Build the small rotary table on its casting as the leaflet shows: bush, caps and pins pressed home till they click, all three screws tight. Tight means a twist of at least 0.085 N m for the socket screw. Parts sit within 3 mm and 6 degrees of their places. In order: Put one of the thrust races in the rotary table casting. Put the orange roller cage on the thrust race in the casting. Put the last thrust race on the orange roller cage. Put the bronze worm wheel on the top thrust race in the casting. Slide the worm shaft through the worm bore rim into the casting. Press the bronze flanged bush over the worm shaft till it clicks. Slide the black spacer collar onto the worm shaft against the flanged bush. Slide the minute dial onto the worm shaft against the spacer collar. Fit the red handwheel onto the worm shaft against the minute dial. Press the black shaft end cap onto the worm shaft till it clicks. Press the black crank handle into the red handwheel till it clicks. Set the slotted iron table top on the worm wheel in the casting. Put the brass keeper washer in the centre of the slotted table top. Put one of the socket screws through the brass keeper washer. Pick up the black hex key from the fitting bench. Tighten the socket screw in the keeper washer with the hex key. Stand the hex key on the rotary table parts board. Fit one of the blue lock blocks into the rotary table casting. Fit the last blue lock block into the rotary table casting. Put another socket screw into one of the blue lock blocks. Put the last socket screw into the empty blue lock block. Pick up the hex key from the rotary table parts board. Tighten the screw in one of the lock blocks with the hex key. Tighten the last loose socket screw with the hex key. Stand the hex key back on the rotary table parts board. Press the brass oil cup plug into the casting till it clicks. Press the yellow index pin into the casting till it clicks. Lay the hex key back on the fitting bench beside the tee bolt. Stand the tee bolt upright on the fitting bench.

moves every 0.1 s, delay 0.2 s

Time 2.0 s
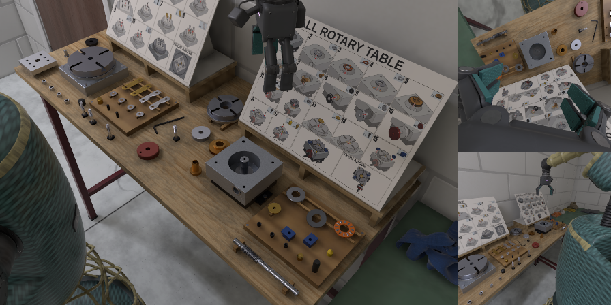C546 R519613419500600500486500599112e420535352

hold
B497500500
B488500500
B477500500
B466500500
B455500500
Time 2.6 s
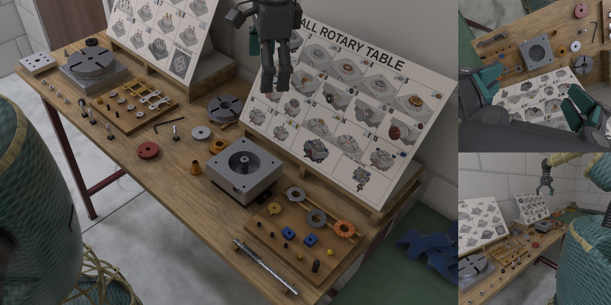C546 R516613418500600500486500599112e418535352

B447500500
B441500500
B437500500
B435500500
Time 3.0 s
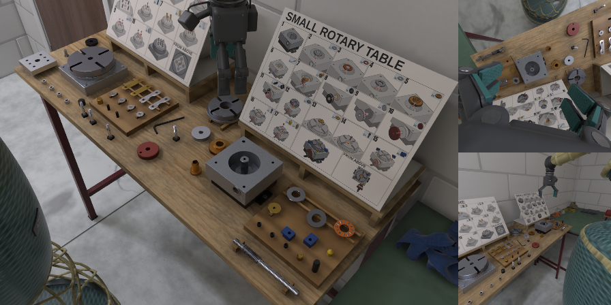C546 R495613415500600500486500599112e400535349

B435500499
B439500499
B444500500
B450500500
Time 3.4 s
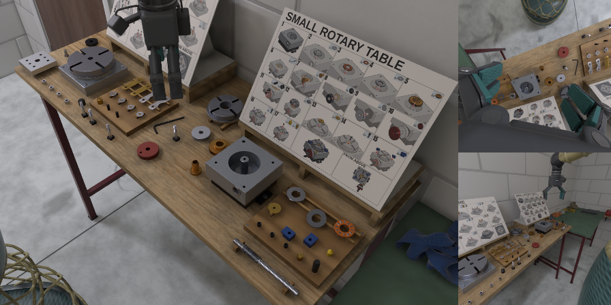C546 R467613411500600500487500599112e372535346

B458500500
B469500500
B481500500
B493500501
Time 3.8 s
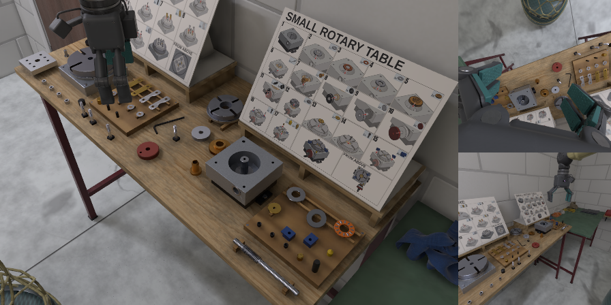C546 R447612408500600500486500599112e350535343

B499500507
B500500518
B501500530
R498499502 B501500541
